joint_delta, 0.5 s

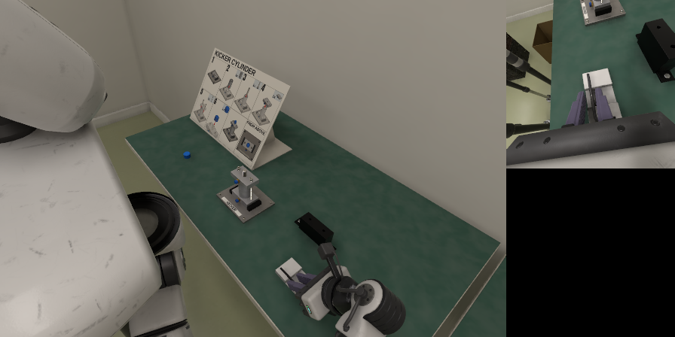R joints 105 63 -79 127 -62 100 -66, 505 -108 31, -6 70 -71, 100 9 0, 19. Torso joints 579. Base. Camera 231 -327 669, 42 62 -66, 83 -55 1

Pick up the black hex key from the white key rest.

R505492487499487500491497 B500500500
